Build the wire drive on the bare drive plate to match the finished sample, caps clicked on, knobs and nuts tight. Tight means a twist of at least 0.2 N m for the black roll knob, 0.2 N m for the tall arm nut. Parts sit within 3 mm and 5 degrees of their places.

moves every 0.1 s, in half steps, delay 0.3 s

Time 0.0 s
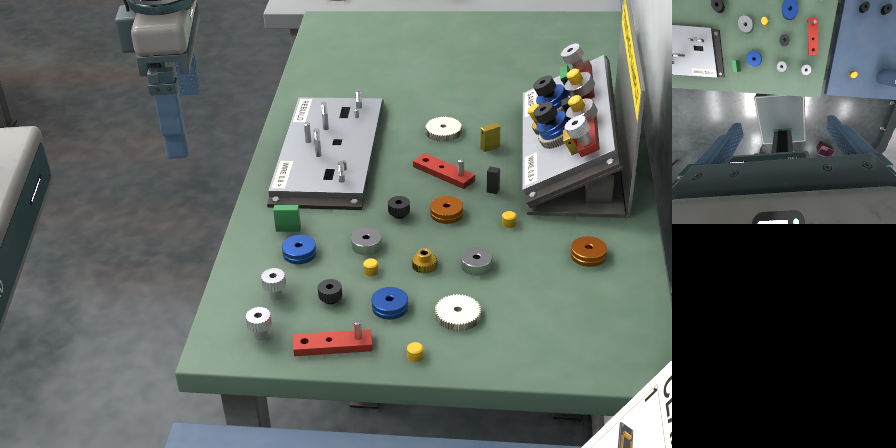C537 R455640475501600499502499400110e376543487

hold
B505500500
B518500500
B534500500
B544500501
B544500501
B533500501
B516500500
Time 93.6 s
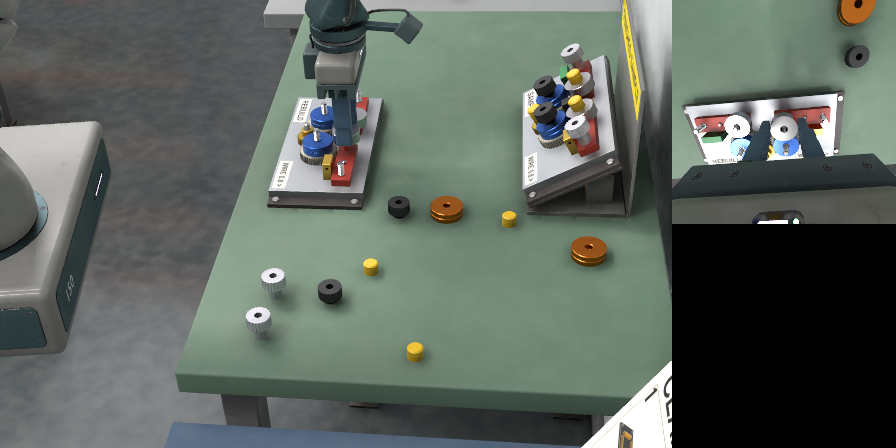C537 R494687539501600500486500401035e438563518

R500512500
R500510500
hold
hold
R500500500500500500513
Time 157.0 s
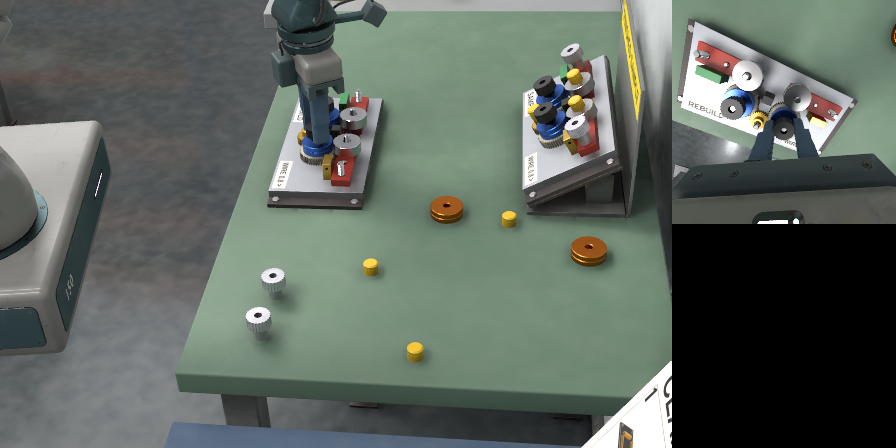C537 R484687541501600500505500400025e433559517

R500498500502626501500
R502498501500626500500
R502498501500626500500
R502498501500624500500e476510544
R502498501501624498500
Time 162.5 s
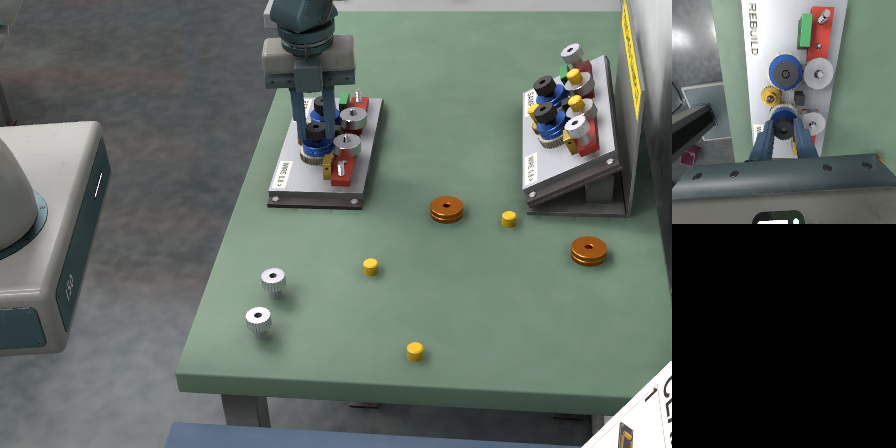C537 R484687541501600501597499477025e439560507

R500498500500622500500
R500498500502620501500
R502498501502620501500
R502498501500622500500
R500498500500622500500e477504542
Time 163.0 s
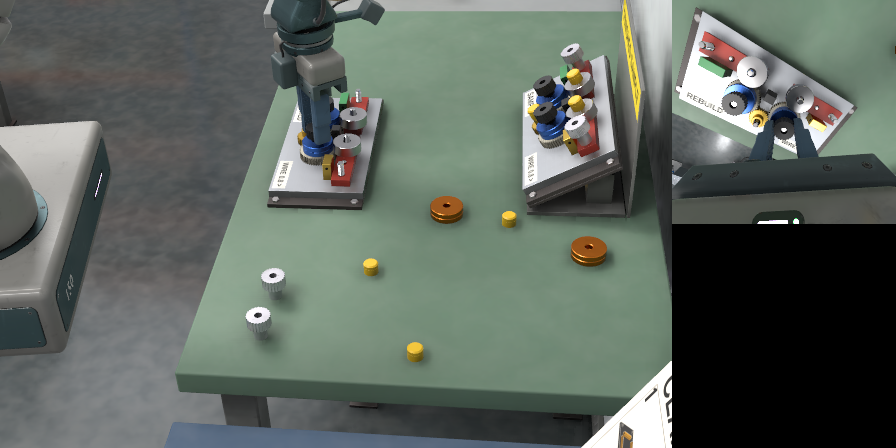C537 R484687541501600501526500403025e434559516

R500498500500620500500
R500498500502616501500
R502498501502598501500
R502498501500578500500
R502498501500568500500
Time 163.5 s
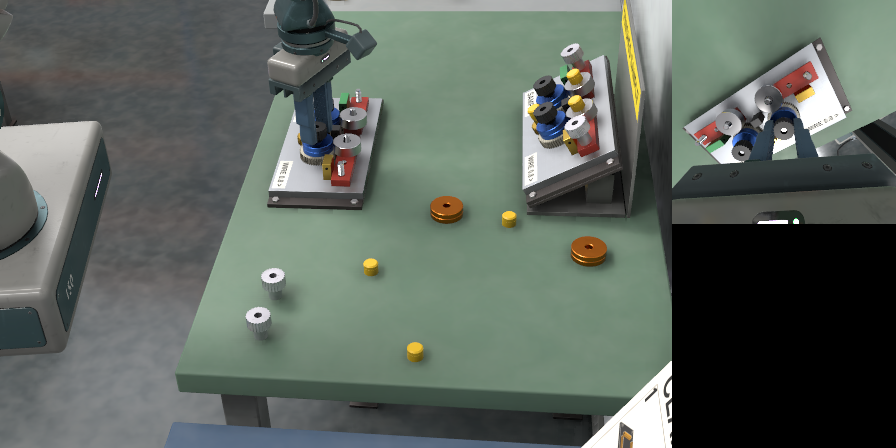C537 R484687541501600500428501430024e429561525

R502498501500564500500
R502498501501564498500
R502498501501562498500
R502498501500548500500
R500500500500484500500
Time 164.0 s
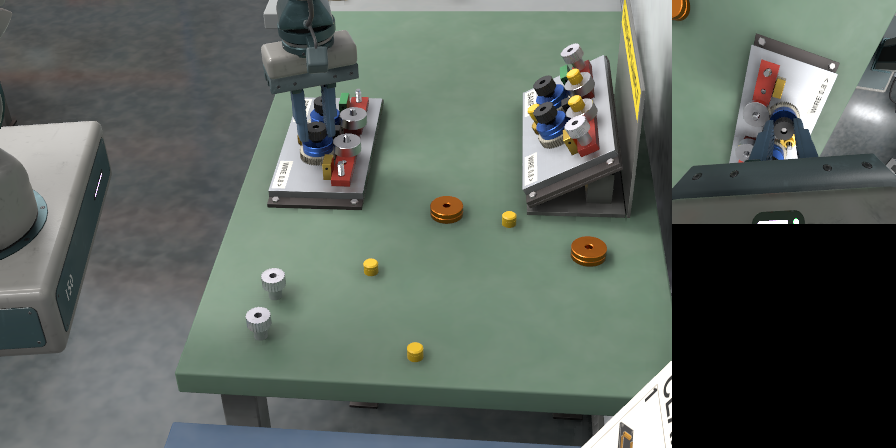C537 R484687541501600500401501485024e426562531

hold
R501500498500478500500
hold
hold
R501500498500532500500
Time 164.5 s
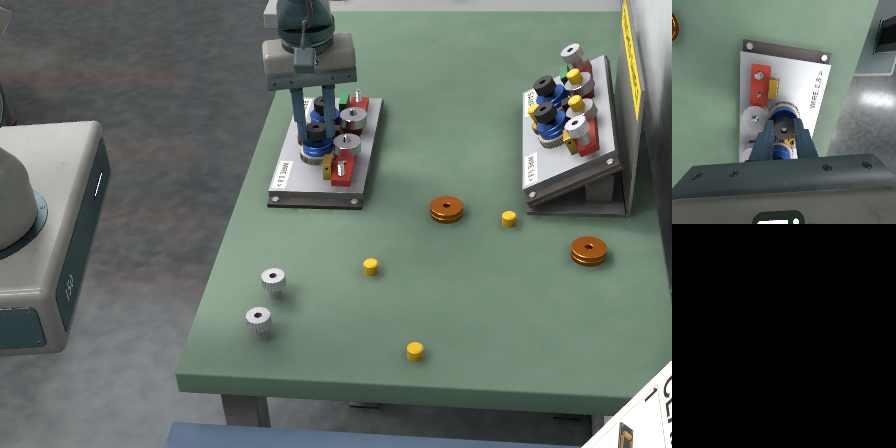C537 R484687541501600500401501490024e426562531

R501500498500564500500
R500500500501576498500
R500500500501566498500
R500500500500542500500
hold
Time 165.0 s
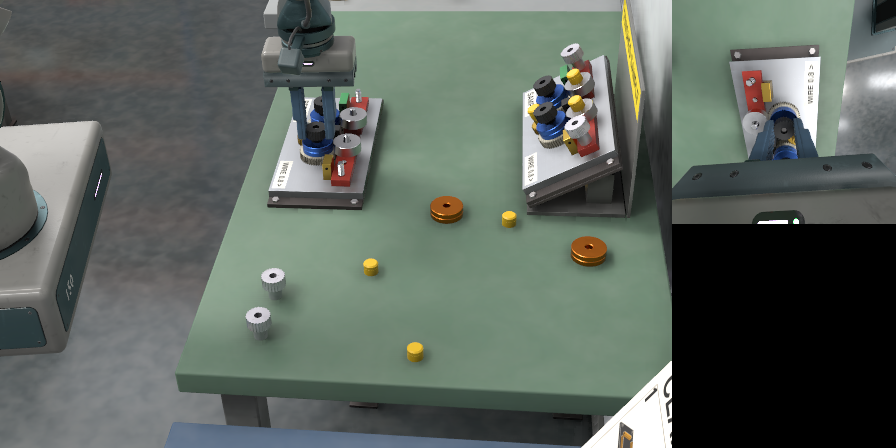C537 R484687541501600500403501522026e424563534

hold
hold
R501500498500500500515
hold
hold
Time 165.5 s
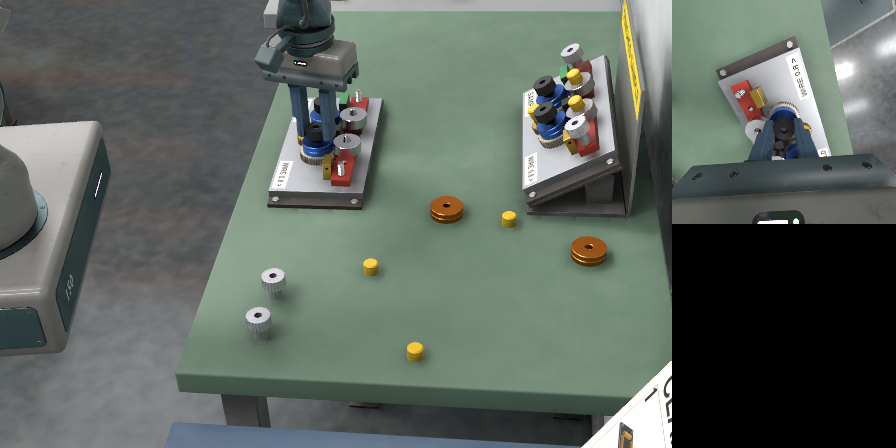C537 R484687541501600500408501540025e424564536

hold
R500486500
R500462500
R495452481500486500500
R488462450500458500500
R485478412500430500500
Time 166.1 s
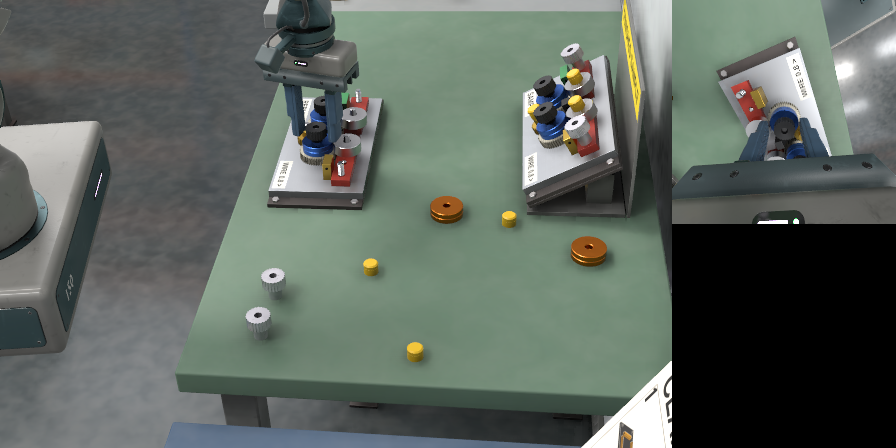C537 R484685541501600500408501540040e422562535

R480490387500410500500
R477498373500398500500
R477504368500394500500
R477508368498392499500
R476512370498392499500
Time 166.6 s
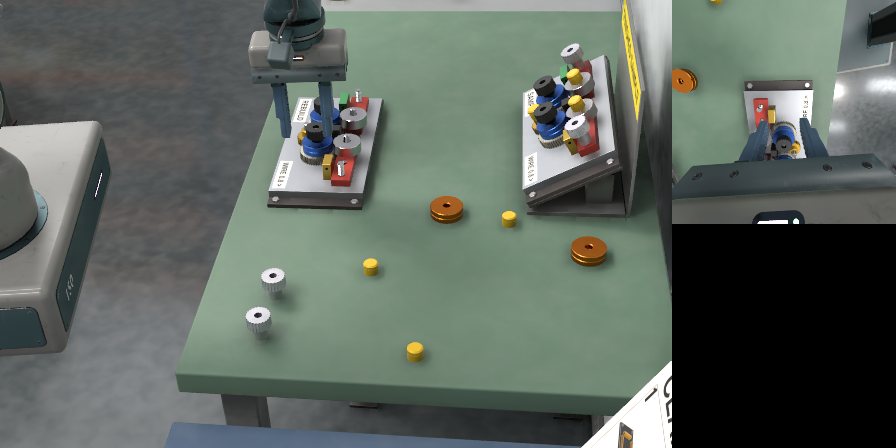C537 R481678522501600501401502489040e421553516

R477514375498396499500
R479520380498402499500
R484522399498418499500
R486524428500440500500
R491518458500464500500
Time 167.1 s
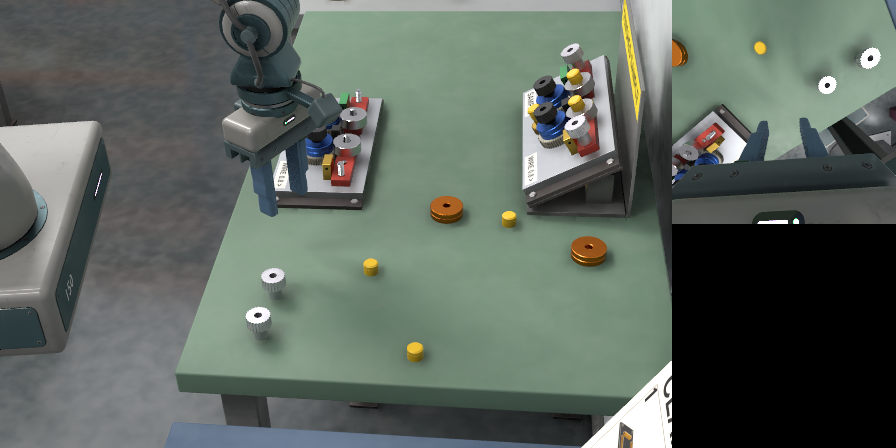C537 R474682485502600501457501410040e424550496

R497510481498484499500
hold
hold
R500500500500500500500
hold
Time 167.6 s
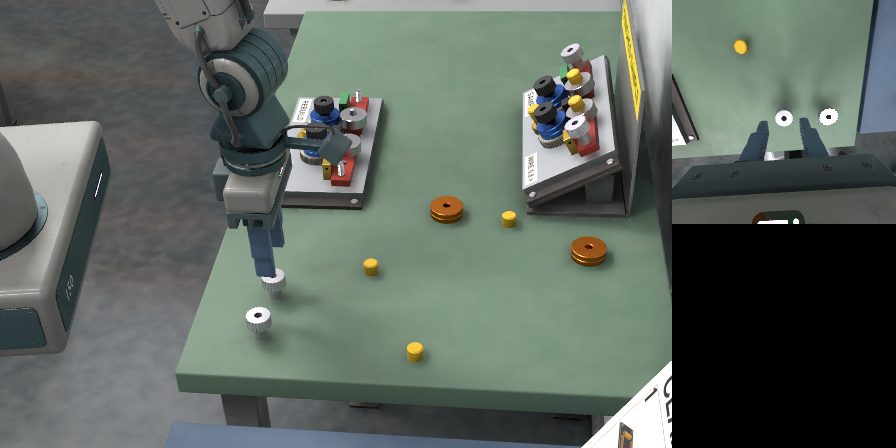C537 R472685475502600501486501401040e428552489

hold
R500514500
R500526500
R500536500
R500534500
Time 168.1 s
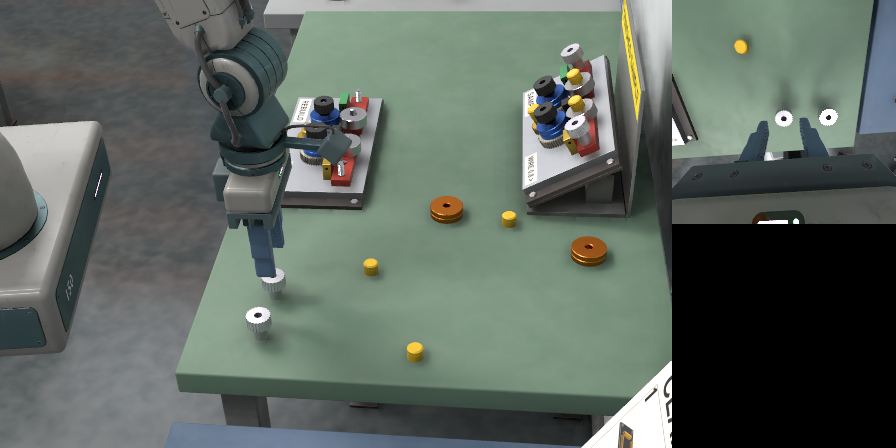C537 R472686475502600501486501401040e429552489

R498526499
R500518500
hold
hold
hold
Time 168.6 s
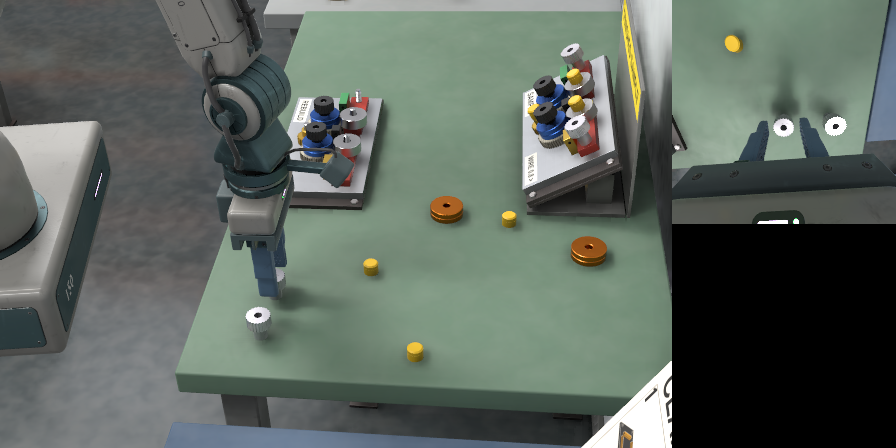C537 R473693475502600501486501401040e435556487

hold
R501500498499500502477
hold
R500500500
hold
R500488504500498500500
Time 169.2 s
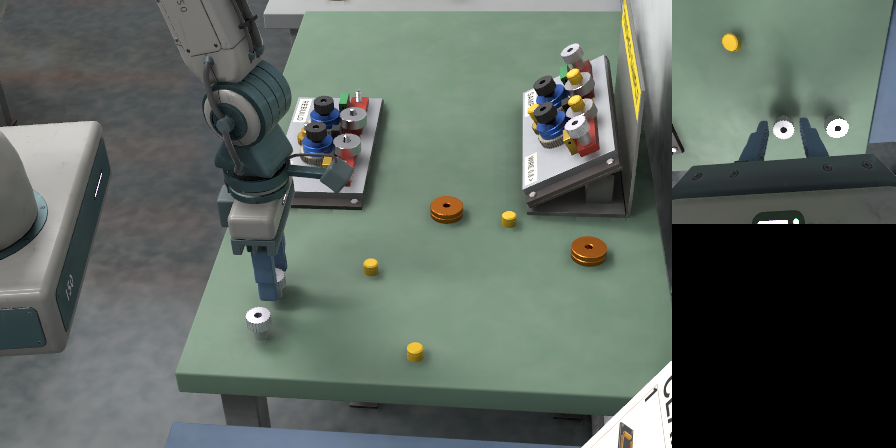C537 R473694475501600500486500401025e436556488

R503464510500494500500
R510446534501480498500
R518444568500460500500
R526452596500444500500
R529464611499436502500
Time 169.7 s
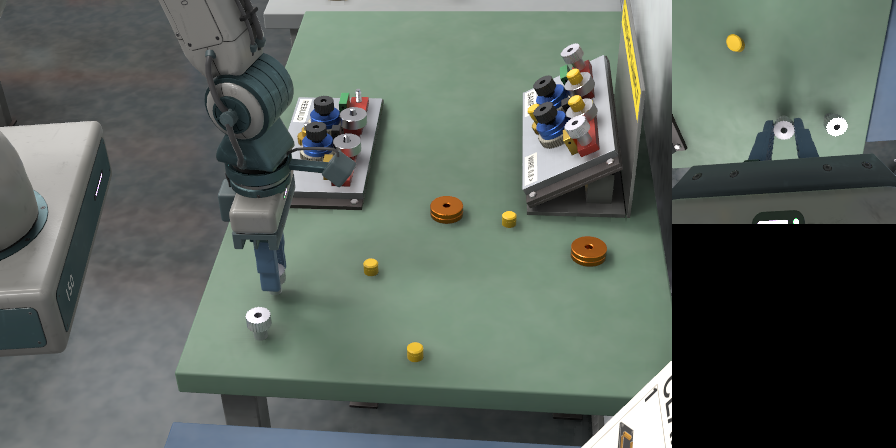C537 R473690476501600500489500401025e430553490

R530472615500432500500
R532478616500432500500
R533482617500432500500
R533486618500430500500e517514539
R533490618502430501500e522518541
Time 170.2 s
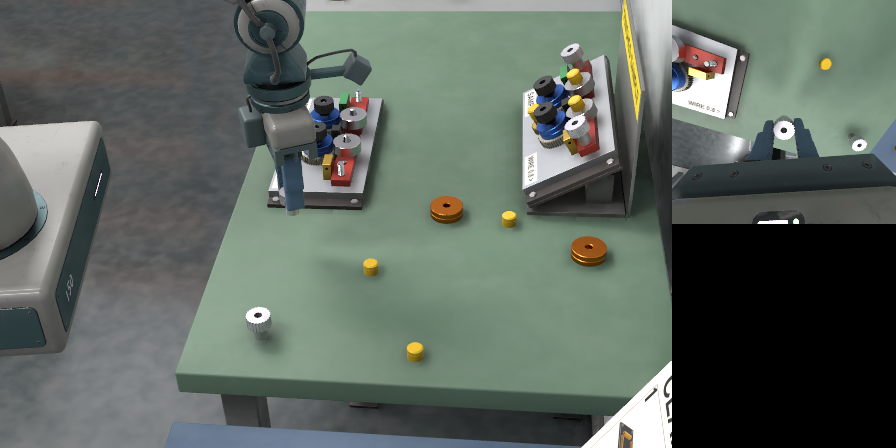C537 R480679502501600500540500408025e425551498

R533492618502430501500e528520539
R533494618500432500500e531524536
R531496618501432498500e535528537
R531498618501432498500
R533500618501430498500
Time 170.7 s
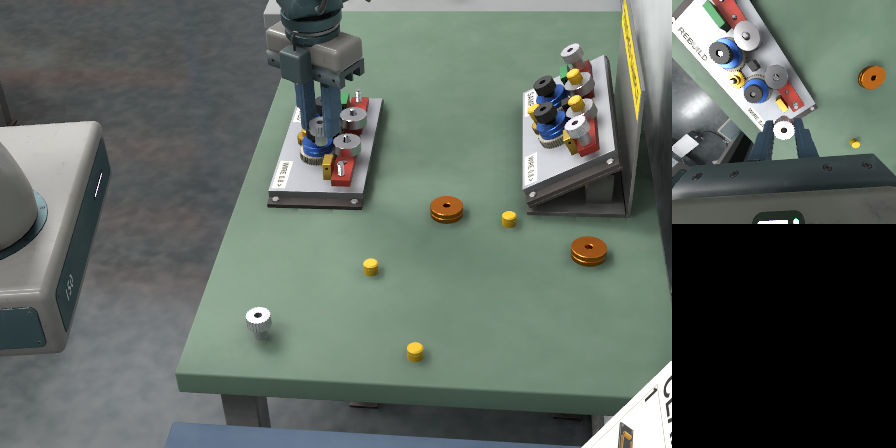C537 R488676532500600500586500449025e432556508

R531506611500434500500
R526512598500444500500
R520520570503460499500
R511528539503476499500
R505526515
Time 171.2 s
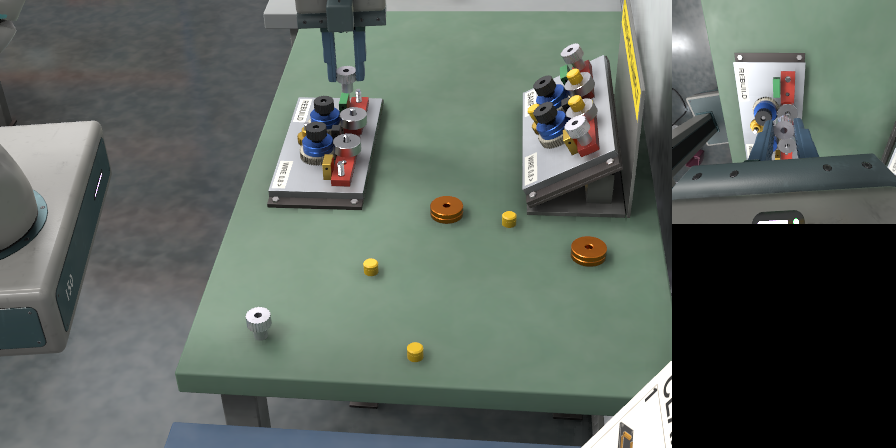C537 R497677564500600500599500510025e442566519

R501514503
R500504500
hold
hold
R500502500
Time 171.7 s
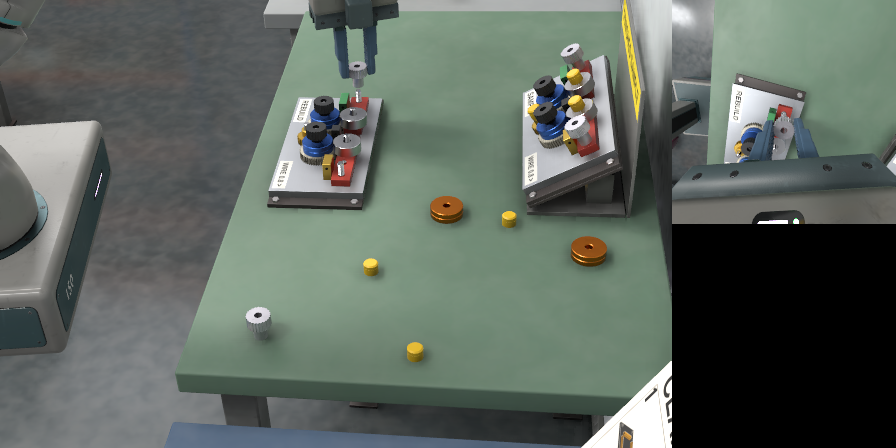C537 R498681570501600501598499521025e445570521

R498504499
R498508499
R499510497
R501512498
R500512500
R500512500
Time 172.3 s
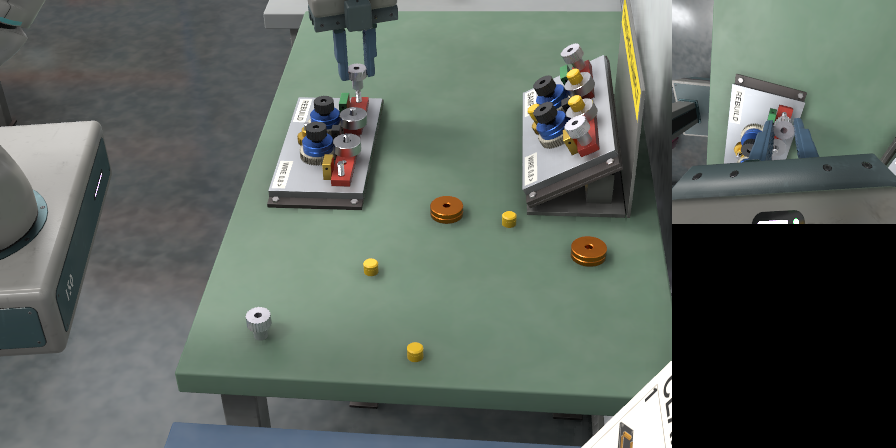C537 R498683570501600501598499521025e446571522

R500512500
R500512500
R500510500
hold
hold
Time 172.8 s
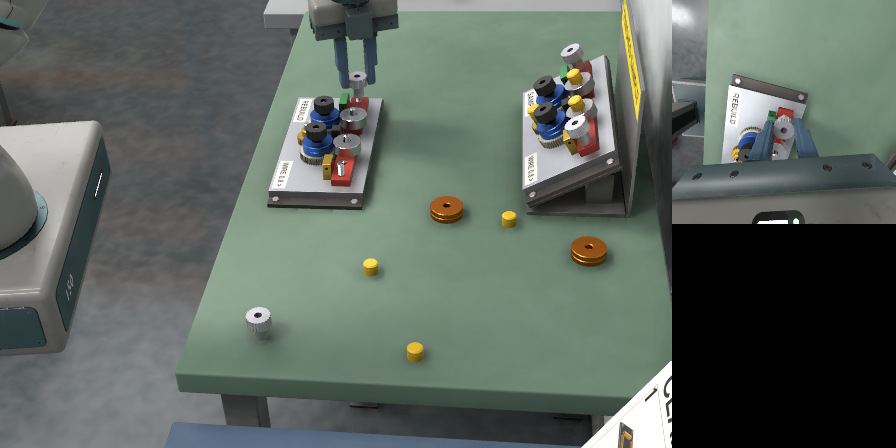C537 R498686570501600501598499521025e447572523

R501502498500544500500
R501500498500590500500
R501500498500612500500
R501500498500614500500
R501500498500614500500
